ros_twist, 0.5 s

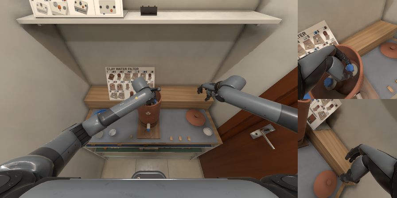R 586 -375 366, 5 -10 -99, 96 27 2, 52, tips 17 12 124, 27 81 125, 6 81 124, -13 41 66. L 569 -36 336, -19 -26 -95, -98 12 16, 10, tips 15 -26 124, 25 -60 126, 6 -44 66, -13 -41 58. Base. Head 0 50. Camera 128 0 875, 64 0 -77, 0 -100 0

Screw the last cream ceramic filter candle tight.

right_twist: {linear: {x: 0.000, y: 0.000, z: 0.000}, angular: {x: 0.00, y: 0.00, z: 0.00}}
right_gripper: {position: 0.052}
right_thumb: {thumb_x: 0.000, thumb_y: 0.000, thumb_z: 0.000}
right_index: {index_x: 0.000, index_y: 0.000, index_z: 0.000}
right_middle: {middle_x: 0.000, middle_y: 0.000, middle_z: 0.000}
right_ring: {ring_x: 0.000, ring_y: 0.000, ring_z: 0.000}
left_twist: {linear: {x: 0.002, y: -0.003, z: 0.000}, angular: {x: -0.01, y: -0.01, z: -0.65}}
left_gripper: {position: 0.000}
left_thumb: {thumb_x: 0.000, thumb_y: 0.000, thumb_z: 0.000}
left_index: {index_x: 0.000, index_y: 0.000, index_z: 0.000}
left_middle: {middle_x: 0.000, middle_y: -0.002, middle_z: -0.003}
left_ring: {ring_x: 0.000, ring_y: -0.002, ring_z: -0.003}
cmd_vel: {linear: {x: 0.000, y: 0.000}, angular: {z: 0.000}}
head: {pan: 0.00, tilt: 0.00}
